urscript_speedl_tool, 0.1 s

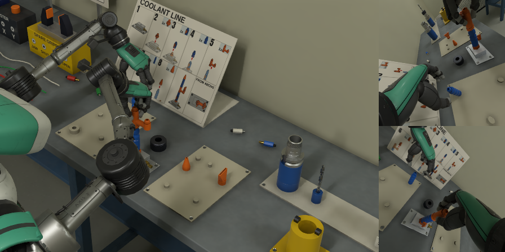R -122 1070 1409, 5 100 -1, 67 -3 74, 13, tips 14 32 125, 23 59 125, 6 61 126, -10 43 56, -22 42 51. L -136 1123 1620, 0 100 0, -87 0 50, 52, tips 15 -13 125, 24 -80 125, 6 -80 125, -10 -41 66, -21 -39 60. Camera 1249, 2 62 79, 100 -3 0

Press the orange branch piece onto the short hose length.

speedl(in_tool([0.000, 0.000, 0.000, 0.00, 0.00, 0.00]), a=5) # right
rq_move(255) # right
set_thumb([0.010, -0.001, -0.009]) # right
set_index([0.000, 0.000, 0.000]) # right
set_middle([0.000, 0.000, 0.000]) # right
set_ring([0.000, 0.000, 0.000]) # right
set_little([0.000, 0.000, 0.000]) # right
speedl(in_tool([0.000, 0.000, 0.000, 0.00, 0.00, 0.00]), a=5) # left
rq_move(117) # left
set_thumb([0.000, 0.000, 0.000]) # left
set_index([0.000, 0.000, 0.000]) # left
set_middle([0.000, 0.000, 0.000]) # left
set_ring([0.000, 0.000, 0.000]) # left
set_little([0.000, 0.000, 0.000]) # left
